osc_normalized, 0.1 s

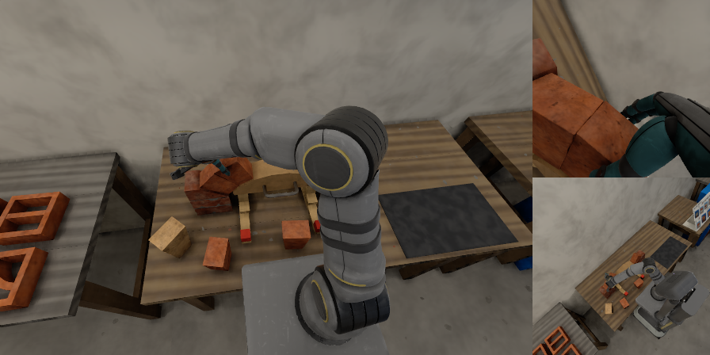R 449 203 243, 0 -39 -92, 100 1 0, 68, tips 13 0 104, 18 81 106, 3 80 106. Base. Head -8 55. Camera 11 149 772, 57 -8 -82, -14 -99 0

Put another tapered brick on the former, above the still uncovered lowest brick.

[-0.022, 0.060, 0.039, -0.044, 0.053, 0.124, -1.00, 0.000, 0.000, 0.000, 0.000, 0.000, 0.000, 0.000, 0.000, 0.000, 0.000, 0.000, 0.000, 0.000, 0.000]
